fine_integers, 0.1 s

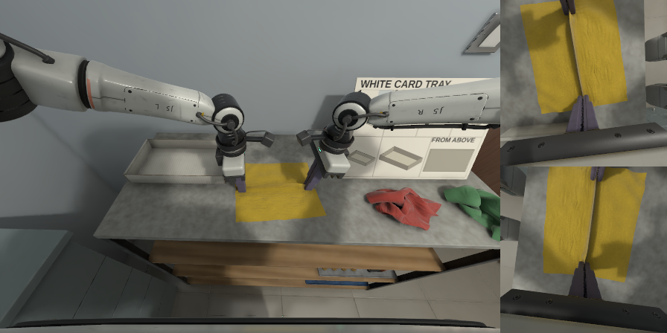R 460 -183 909, 0 9 -100, 100 3 0, 2. L 453 26 909, 1 -9 -100, -100 -3 0, 2. Base. Head 0 49. Camera 148 0 1352, 66 0 -75, 0 -100 0
46042,-18340,90943,-21468,-22094,-939,230,45282,2564,90938,22121,-21465,1008,225,0,0,0,-1,8477

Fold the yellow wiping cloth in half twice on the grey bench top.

46050,-18351,91566,-21473,-22083,-925,342,45292,2561,91495,22092,-21489,989,394,-13,-2,-1,29,8466
